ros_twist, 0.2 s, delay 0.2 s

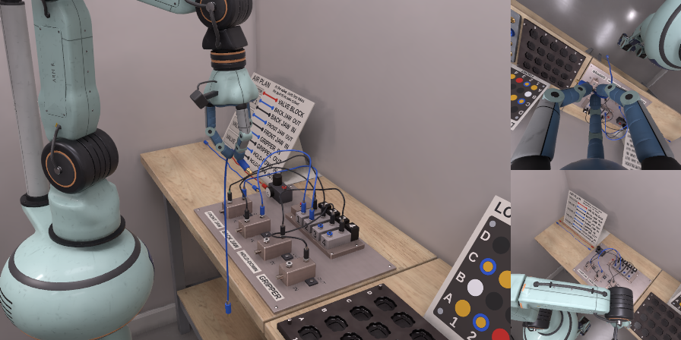R 180 -315 389, -1 -8 -100, 14 99 -8, 8, tips 0 -15 146, 9 4 147, -9 5 147. Camera -279 -1015 755, 53 73 -44, 81 -59 -2

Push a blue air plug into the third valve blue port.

twist: {linear: {x: 0.000, y: 0.000, z: 0.000}, angular: {x: 0.00, y: 0.00, z: 0.00}}
gripper: {position: 0.005}
thumb: {thumb_x: 0.000, thumb_y: 0.000, thumb_z: 0.000}
index: {index_x: 0.000, index_y: 0.000, index_z: 0.000}
middle: {middle_x: 0.000, middle_y: 0.000, middle_z: 0.000}
